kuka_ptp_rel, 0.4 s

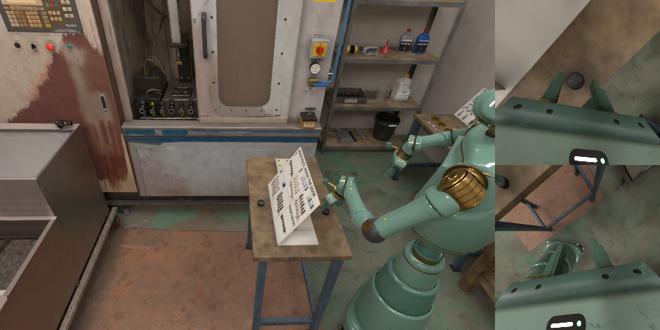R joints 25 55 -52 138 69 -103 77, 322 -201 1033, 31 13 -94, 37 -93 0, 46. L joints 32 20 -55 86 50 -87 61, 473 102 907, 33 -9 -94, -26 -97 0, 50. Torso joints 497. Base. Camera 98 1224 1991, 50 -62 -61, -76 -65 3

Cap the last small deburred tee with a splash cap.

L: PTP_REL {A1 -0.53, A2 0.04, A3 -0.31, A4 -1.21, A5 -1.08, A6 2.04, A7 -0.96}
